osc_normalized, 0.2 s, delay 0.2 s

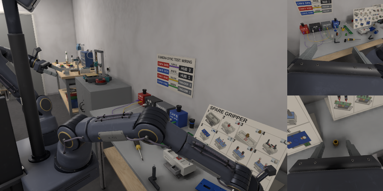R 431 -829 928, 60 -41 -69, -56 -83 0, 66. L 250 339 1284, 69 -58 -43, -66 -75 -5, 110. Base. Camera -252 -835 1497, 71 63 -30, 67 -75 0

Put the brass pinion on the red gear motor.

[0.013, -0.013, -0.017, 0.000, 0.000, 0.000, 0.38, 0.000, 0.000, 0.000, 0.000, 0.000, 0.000, -1.00, 0.000, 0.000, 0.000]
